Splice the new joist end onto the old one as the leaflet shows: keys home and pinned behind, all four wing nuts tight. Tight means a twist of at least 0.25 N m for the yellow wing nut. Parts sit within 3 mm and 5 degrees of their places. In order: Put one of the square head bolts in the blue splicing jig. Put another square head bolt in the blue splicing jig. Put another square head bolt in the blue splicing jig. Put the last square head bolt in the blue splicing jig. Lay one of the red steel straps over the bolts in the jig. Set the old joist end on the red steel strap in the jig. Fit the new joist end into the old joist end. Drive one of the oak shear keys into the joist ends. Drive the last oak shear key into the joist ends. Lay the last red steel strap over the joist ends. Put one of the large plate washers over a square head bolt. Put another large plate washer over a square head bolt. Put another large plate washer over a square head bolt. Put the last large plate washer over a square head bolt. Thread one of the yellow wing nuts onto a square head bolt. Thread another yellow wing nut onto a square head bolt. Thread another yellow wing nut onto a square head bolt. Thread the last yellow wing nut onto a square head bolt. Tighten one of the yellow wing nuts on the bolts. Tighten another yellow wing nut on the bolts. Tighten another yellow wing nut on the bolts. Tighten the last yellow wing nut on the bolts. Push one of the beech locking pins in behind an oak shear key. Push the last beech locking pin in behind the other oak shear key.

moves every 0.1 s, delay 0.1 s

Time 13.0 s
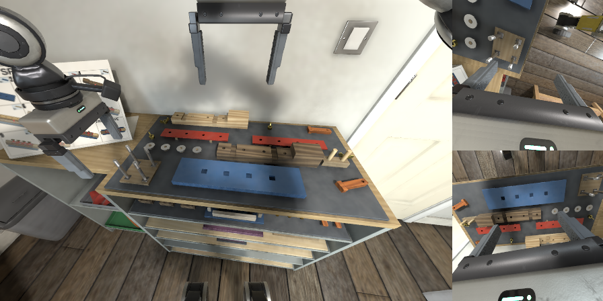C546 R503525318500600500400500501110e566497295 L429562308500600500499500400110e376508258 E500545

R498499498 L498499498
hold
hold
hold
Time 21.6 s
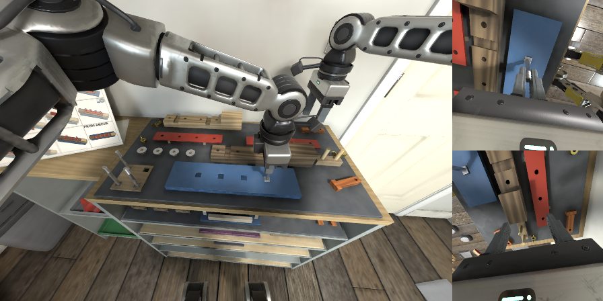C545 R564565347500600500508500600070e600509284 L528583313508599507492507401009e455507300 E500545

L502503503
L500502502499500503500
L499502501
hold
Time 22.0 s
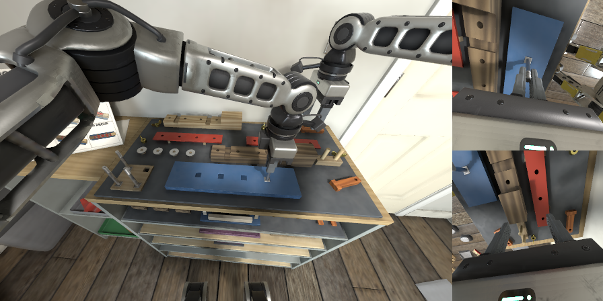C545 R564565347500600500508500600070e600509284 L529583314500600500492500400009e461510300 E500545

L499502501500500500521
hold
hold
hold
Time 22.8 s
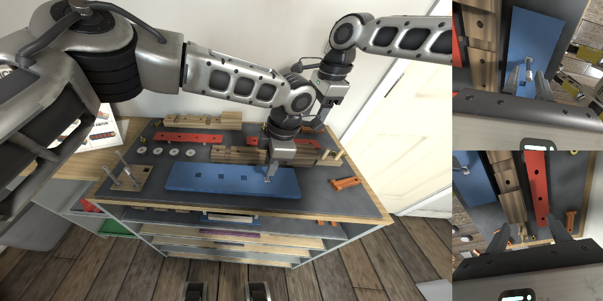C546 R564565347500600500508500600070e600509284 L529583314500600500492500400030e461510300 E500545

L494459500e493477495
L487453500e486471493
L470461500
L452475500
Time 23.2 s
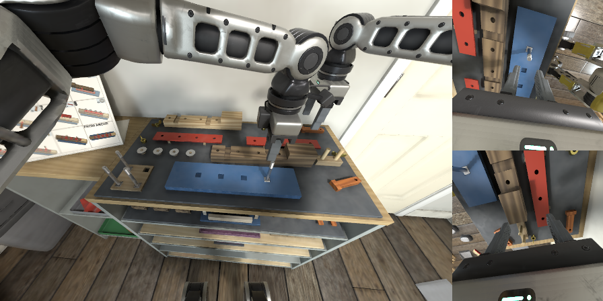C545 R564565347499600500508500600070e600509284 L525566315500600500492500400030e457501298 E500545

L440489500
L436497498e439493494
L435503497e439496489
L434505497e440501485
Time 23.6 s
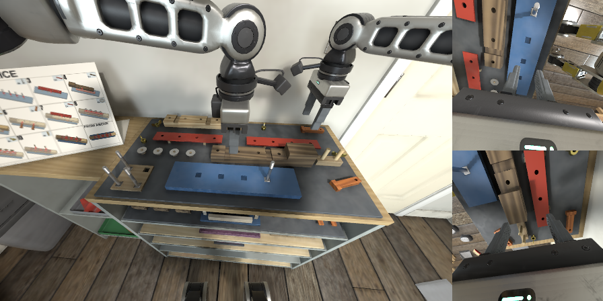C546 R564565347499600500508500600070e600509284 L500561314500600500492500400030e434496297 E500545

L432507497e439506480
L431506497e440509475
L432506497e443512470
L433507498e447515467
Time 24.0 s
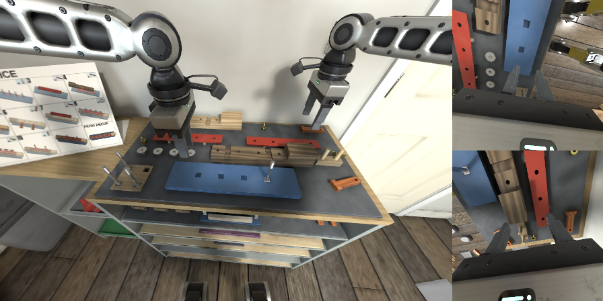C546 R564565347499600500508500600070e600509284 L471564313501600500492500400030e407498288 E500545

L433507498e451518463
L433507498e456521461
L437510497e463521461
L445515497e471520465
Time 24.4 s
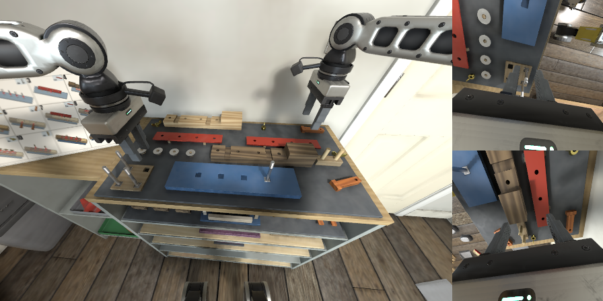C546 R564565347500600500508500600070e600509284 L443566313501600500492500400030e386505273 E500545

L464519498
L483521499
L494515499
hold
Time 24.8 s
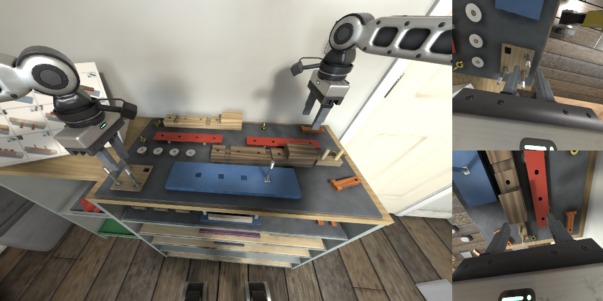C546 R564565347500600500508500600070e600509284 L430574312500600500492500400030e377513263 E500545

L500501500
hold
hold
hold
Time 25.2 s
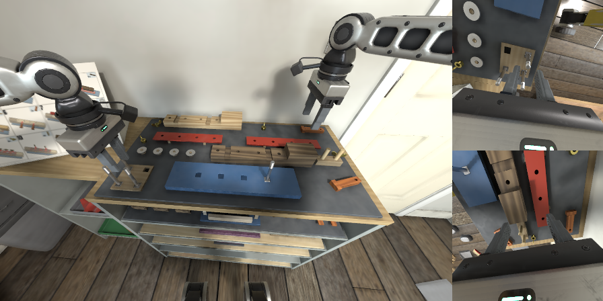C546 R564565347500600500508500600070e600509284 L430574312500600500492500400030e377513263 E500545

L501508500
L502516500500501500500
L502520500
L502519501
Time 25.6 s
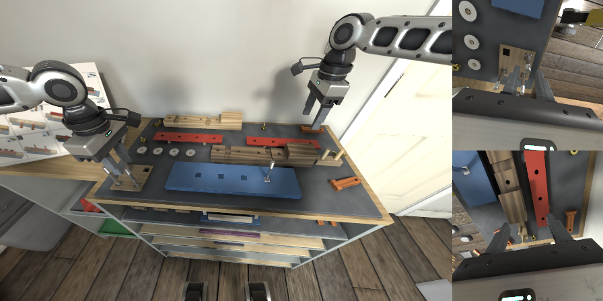C546 R564565347500600500508500600070e600509284 L430579312500600500491500400030e377514264 E500545

L500517501
L500514500
L500508500
L500503500
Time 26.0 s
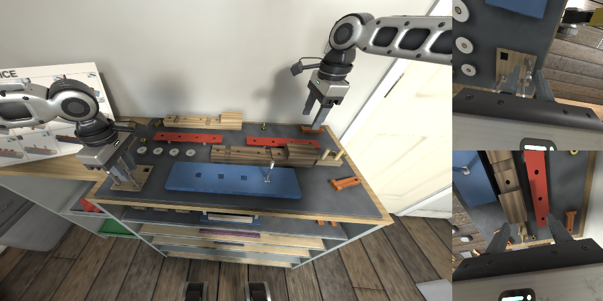C546 R564565347500600500508500600070e600509284 L430586312500600500491500400030e378516265 E500545

hold
L499500500500500500470
hold
hold
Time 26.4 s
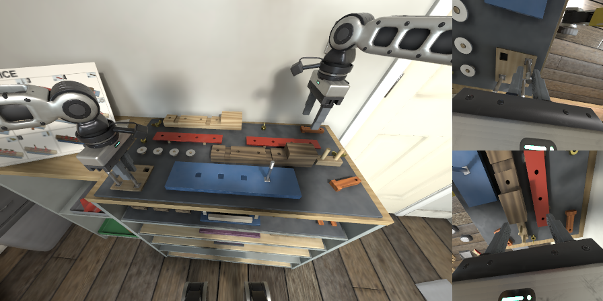C546 R564565347500600500508500600070e600509284 L430586312500600500491500400009e377517265 E500545

hold
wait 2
L500492500
L500484500
L500482499e500491496
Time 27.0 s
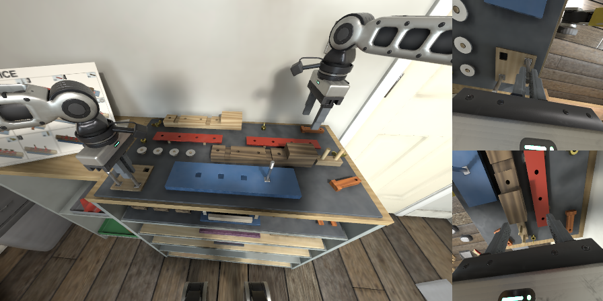C546 R564565347500600500508500600070e600509284 L430585312500600499491499400009e377516265 E500545

L500485498e500493497
L500491499
hold
hold
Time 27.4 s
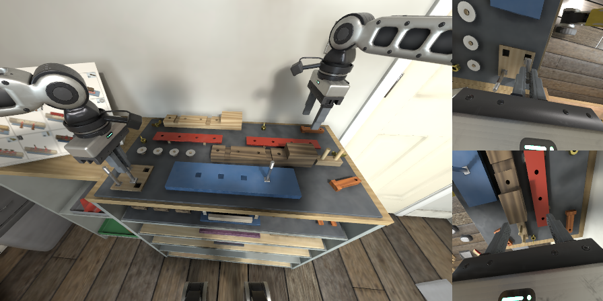C545 R564565347500600500508500600070e600509284 L430579311500600500491500400009e377514264 E500545

hold
L506490500
L515480500501500500500
L534480501502500499500
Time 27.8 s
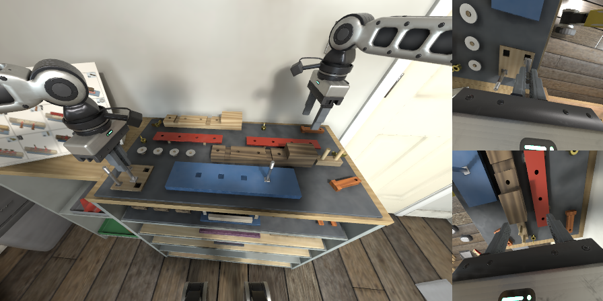C546 R564565347500600500508500600070e600509284 L432576312500600500491500400009e378514264 E500545

L551487503502500498500e524481530
L560496504501500498500e533482538
L563502504502500497500e538487539
L564505504502500497500e542490538
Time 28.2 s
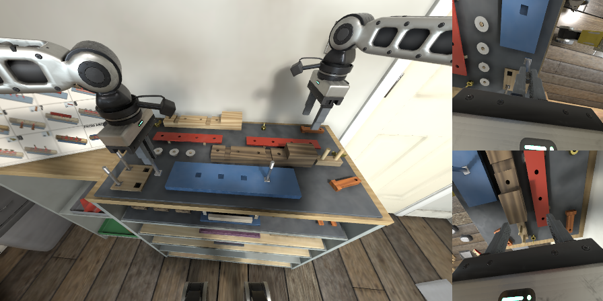C546 R564565347500600500508500600070e600509284 L453572313502600502491503400009e387506275 E500545

L564504504502500497500e546491535
L565502504502500497500e549492531
L565501504503501497500e551495527
L565500502503501497500e553497523
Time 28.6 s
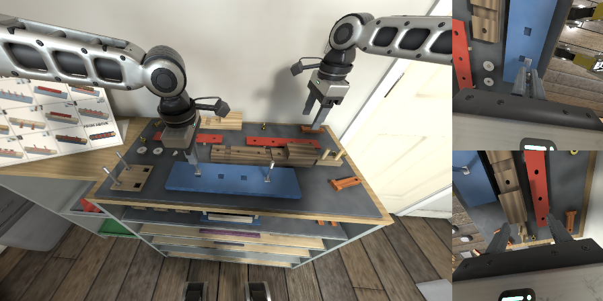C546 R564565347500600500508500600070e600509284 L481573314505600505491506401009e407502291 E500545

L563501501502500497500e552501519
L556504503502500497500e548503514
L546508505502500497500e541506510
L528514504e525507506
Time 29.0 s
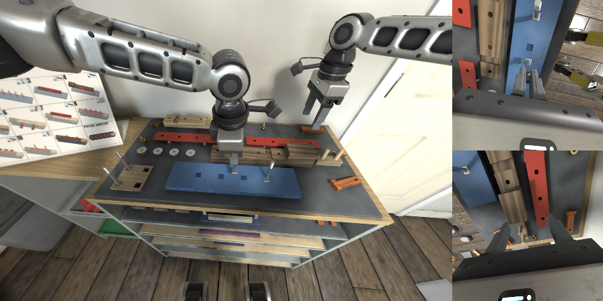C546 R564565347500600500508500600070e600509284 L506574314509599508490509401009e430502299 E500545

L511517502
L502511502
L500504501
hold
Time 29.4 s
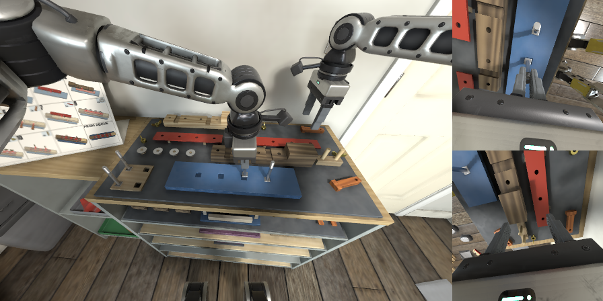C546 R564565347500600500508500600070e600509284 L512579315510599509491510401009e437505301 E500545

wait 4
L499503500
L499507499
L499507498500500499500
L498504497
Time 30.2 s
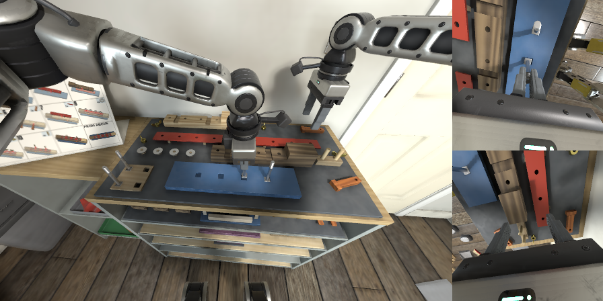C546 R564565347500600500508500600070e600509284 L511581315510599509491510401009e437506301 E500545

L497503497500500500500
L497503498499500502500
L499504500497500503500
L502504502496500505500
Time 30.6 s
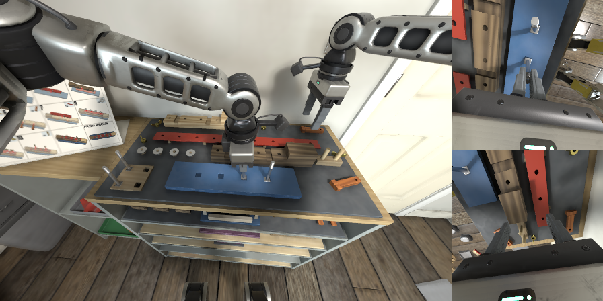C545 R564565347500600500508500600070e600509284 L511582314511599510491511401009e436506301 E500545

L504504503494500507500
L505504504494500508500
L503503503496500505500
hold
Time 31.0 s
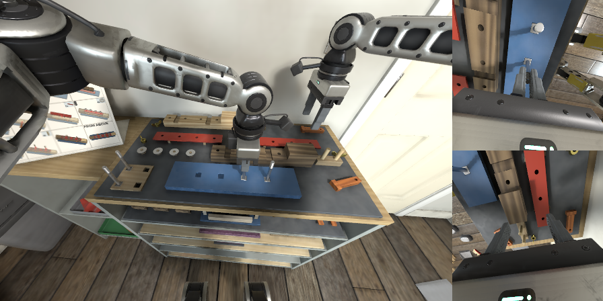C545 R564565347500600500508500600070e600509284 L512583316501600501490502400009e443509302 E500545

hold
L500502500500500500521
hold
hold
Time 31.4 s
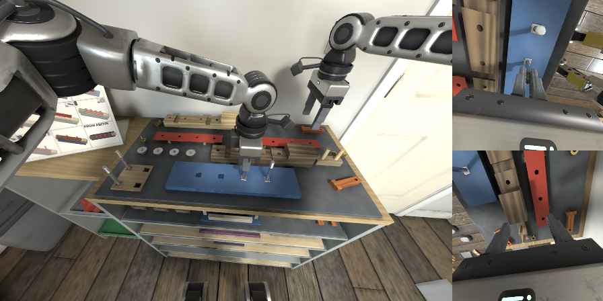C545 R564565347500600500508500600070e600509284 L512583316500600500490500400014e444509302 E500545

hold
hold
hold
L499488501
L494475501
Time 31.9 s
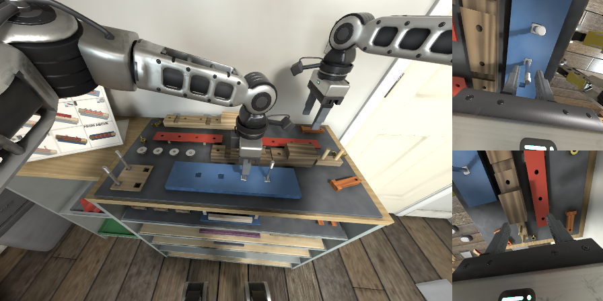C546 R564565347500600500508500600070e600509284 L512584316500600500490500400030e444509302 E500545

L478469502e477482494
L461470503e461481491
L447481506e450488489
L439493508e445496486
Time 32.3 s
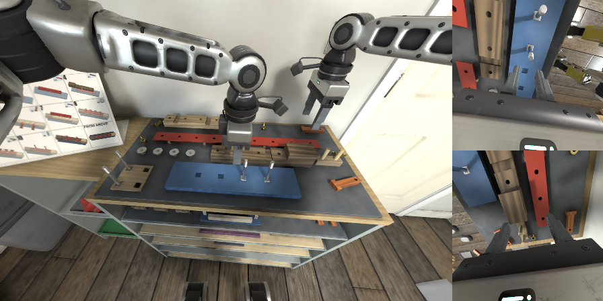C546 R564565347499600500508500600070e600509284 L503572317500600501490501400030e434503300 E500545

L434498509
L432496508
L432496508e447506474
L434498509e452506471
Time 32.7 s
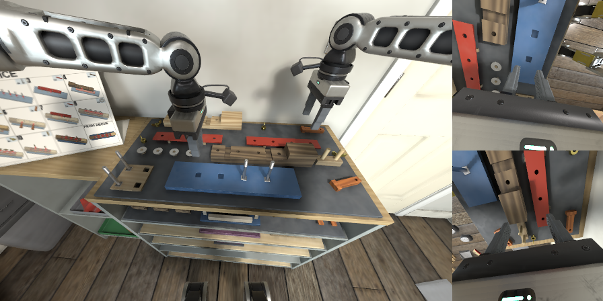C546 R564565347500600500508500600070e600509284 L476569320500600500490500400030e410503292 E500545

L434499509500499501500e457507469
L432499508e461511468
L432500507e465513468
L433500507e470513469
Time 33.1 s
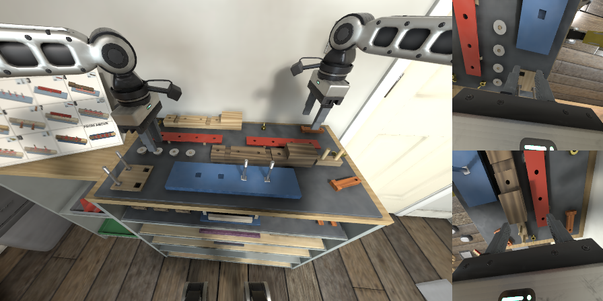C546 R564565347499600500508500600070e600509284 L447569324500600501491501400030e390507279 E500545

L437502507e477512473
L445506507e484510479
L465513504
L485517501
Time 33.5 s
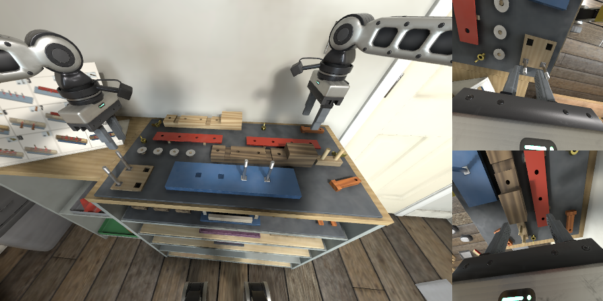C545 R564565347500600500508500600070e600509284 L420570327500600500491500400030e380512267 E500545

L496513500
L500505500
hold
hold
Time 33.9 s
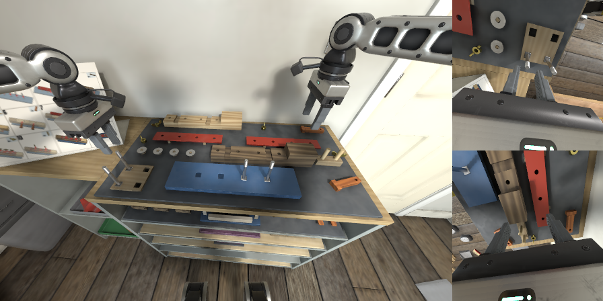C546 R564565347500600500508500600070e600509284 L416575327500600500491500400030e378514266 E500545

hold
L501507501499499500500
L502515501
L501519501
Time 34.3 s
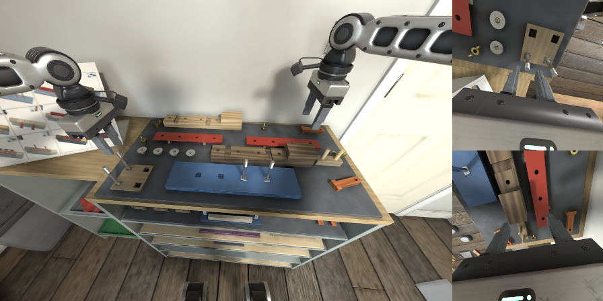C545 R564565347500600500508500600070e600509284 L416577328500600500492500400030e379515267 E500545

L501518501
L501516501
L501514501
L501508500
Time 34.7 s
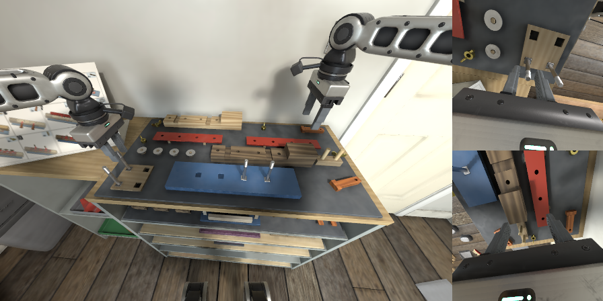C546 R564565347500600500508500600070e600509284 L417584328500600499492499400030e379517268 E500545

hold
L500500500
L500500500500500499470
hold
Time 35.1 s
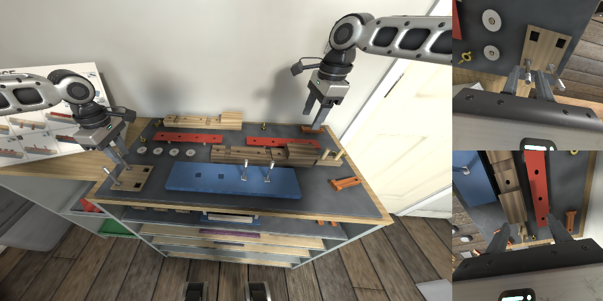C545 R564565347500600500508500600070e600509284 L417586328500600499492499400029e379518269 E500545

hold
hold
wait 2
L500492501
L499484501
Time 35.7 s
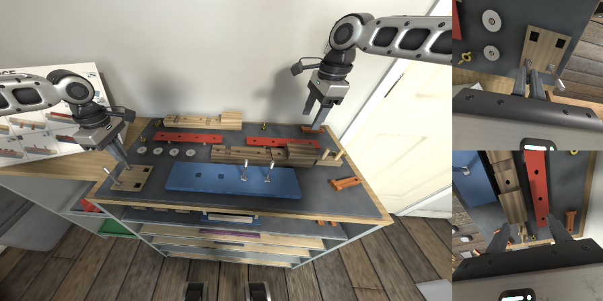C546 R564565347500600500508500600070e600509284 L417586328500600499492499400009e379518268 E500545

L499482500
L500485499
L500491499
L500496500
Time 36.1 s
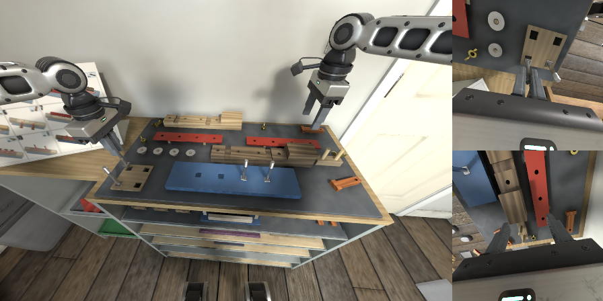C546 R564565347500600500508500600070e600509284 L417579328500600500492500400009e379516267 E500545

hold
hold
L504491499e502493501
L512482498501500500500
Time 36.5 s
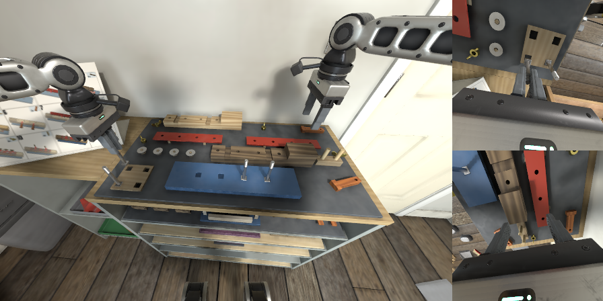C546 R564565347500600500508500600070e600509284 L417578328500600499492499400009e379516267 E500545

L529481496502500499500
L547487494502500498500
L558494493502500498500
L563500493502500498500e522488525
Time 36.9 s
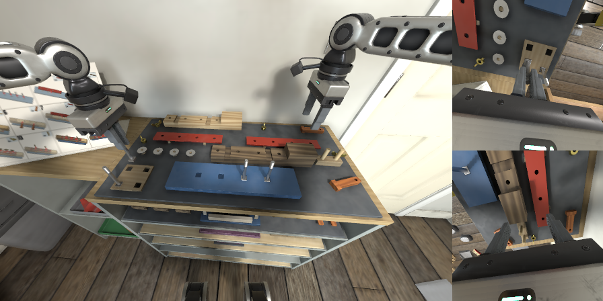C545 R564565347500600500508500600070e600509284 L429572326502600502492502400009e382512270 E500545

L564501492502500497500e526488527
L563500491502500497500e529489527
L562500490502500497500e532490527
L562500489502500497500e535491526
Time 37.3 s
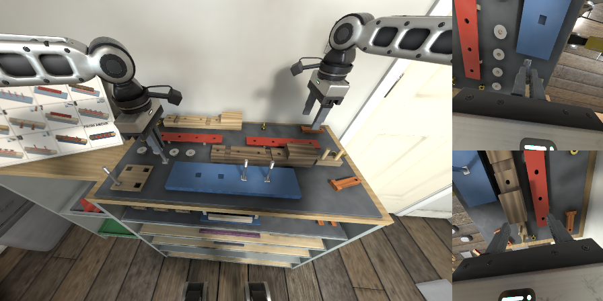C546 R564565347500600500508500600070e600509284 L456572323505600505492505400009e393507282 E500545

L561501490502500496500e537493524
L558503491502501497500e540496523
L552505492502501497500e539496519
L544509494
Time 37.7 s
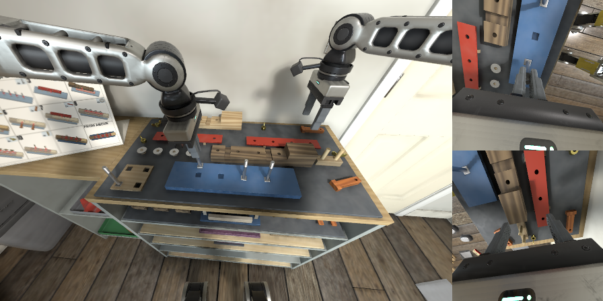C546 R564565347500600500508500600070e600509284 L482572318509599508492508401009e409504292 E500545

L526514496501500498500
L511517498
L502512500
hold
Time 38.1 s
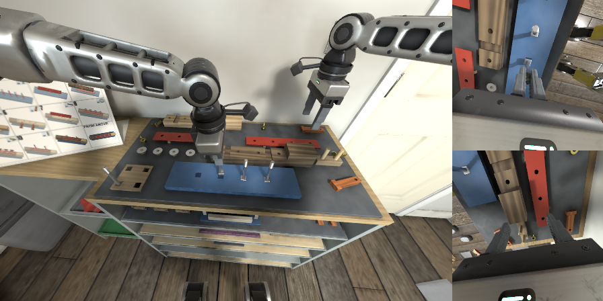C546 R564565347500600500508500600070e600509284 L494578316511599509492510401009e420505297 E500545

hold
hold
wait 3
L499503501
L498505501
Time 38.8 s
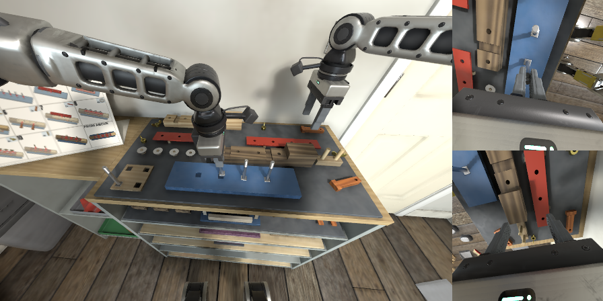C546 R564565347500600500508500600070e600509284 L494579316511599509492510401009e420506298 E500545

L498506501501500500500
L498505500
L498503499
L497501498
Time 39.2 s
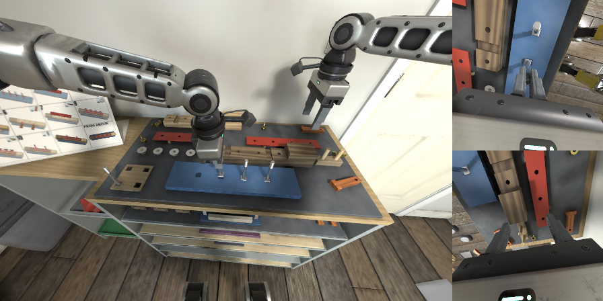C546 R564565347500600500508500600070e600509284 L494581316511599510492511401009e419507298 E500545

L498501498499500501500
L499502500498500503500
L500503501497500505500
L501504502496500506500
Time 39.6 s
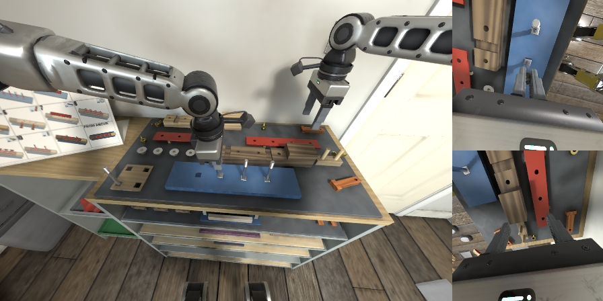C545 R564565347500600500508500600070e600509284 L493582316511599509492510401009e419507298 E500545

L502504503495500507500
L503504504495500507500
L502503503496500505500
hold
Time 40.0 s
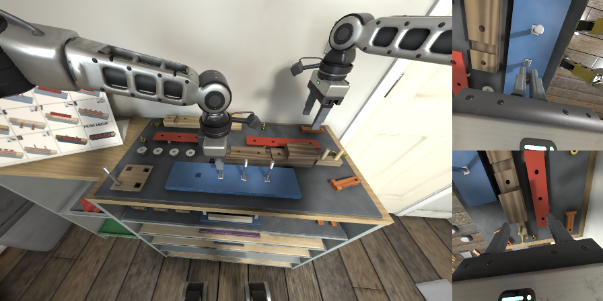C546 R564565347500600500508500600070e600509284 L495583317502600502491502400009e426508300 E500545

hold
hold
L499501500500500500521
hold
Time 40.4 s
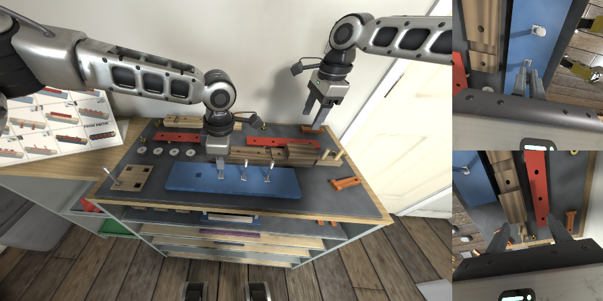C545 R564565347500600500508500600070e600509284 L495583317501600500491500400009e427509301 E500545

hold
L501500500
hold
hold
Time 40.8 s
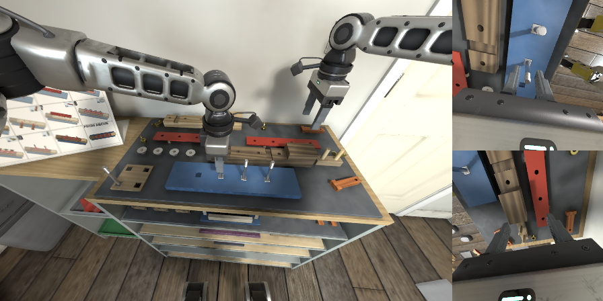C546 R564565347500600500508500600070e600509284 L495583317500600500491500400030e427509301 E500545

hold
L499486501
L497471502e496483494
L489458500
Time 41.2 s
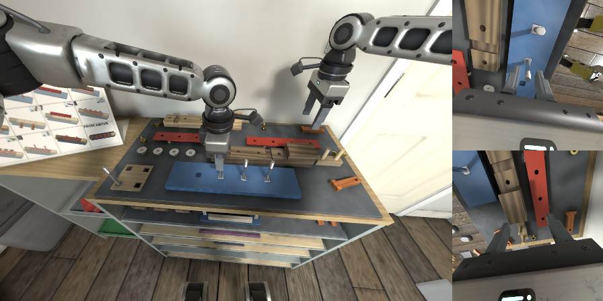C546 R564565347500600500508500600070e600509284 L495579318501600500491500400030e427508300 E500545

L476455498
L456468497
L439486497e447497474
L431498496e443504469
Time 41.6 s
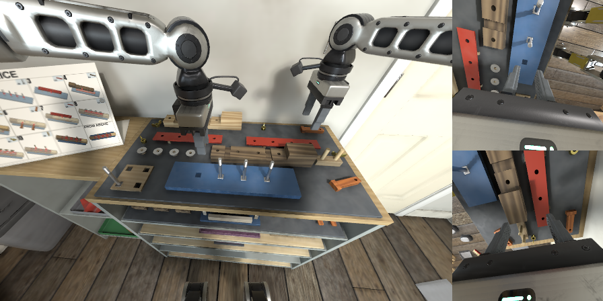C545 R564565347499600500508500600070e600509284 L481564317501600501491501400030e416501294 E500545

L431502495e446510466
L431504495e450515463
L431506496e454518460
L431506497e461519459
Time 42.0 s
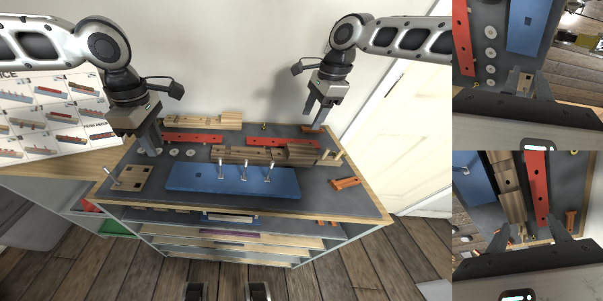C546 R564565347499600500508500600070e600509284 L451565315501600501491501400030e392504279 E500545

L432506498e467520459
L435508497e473522461
L441512496e479519464
L461518496e488515477
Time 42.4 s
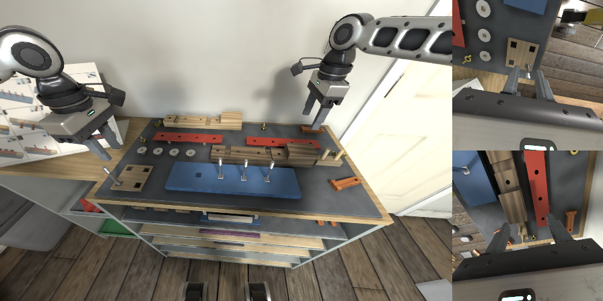C545 R564565347500600500508500600070e600509284 L423568314501600500491501400030e376513262 E500545

L482521497500500502500
L495515498
hold
hold
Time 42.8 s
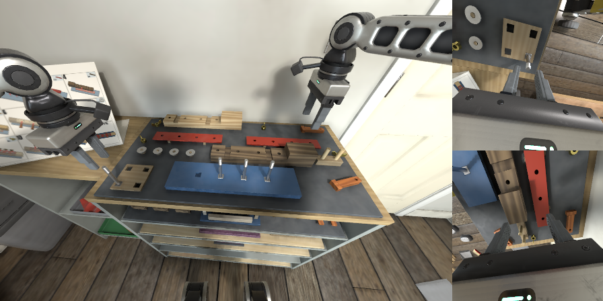C546 R564565347500600500508500600070e600509284 L416574313500600500491500400030e373518255 E500545

hold
hold
L499508500
L499516499500499500500
L499519499
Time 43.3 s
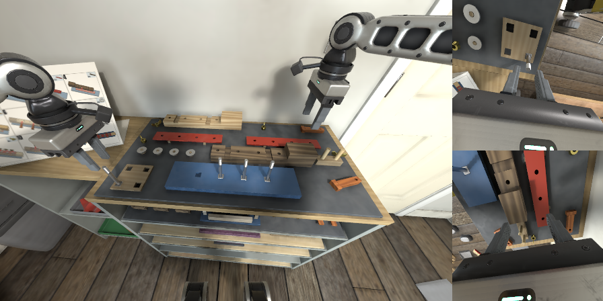C545 R564565347500600500508500600070e600509284 L415576313500600500491500400030e373518255 E500545

L500518500
L499517500
L498515500
L498509500
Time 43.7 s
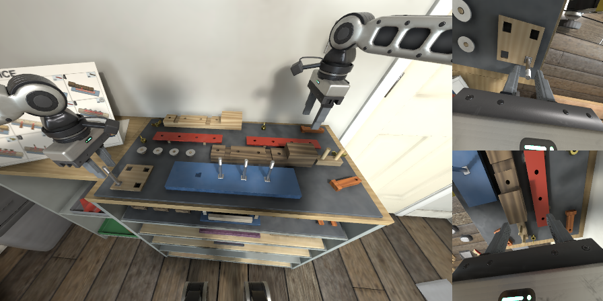C546 R564565347500600500508500600070e600509284 L415584313499600500492500400030e373520255 E500545

L500503500500500499500
hold
hold
L500500500500500500470
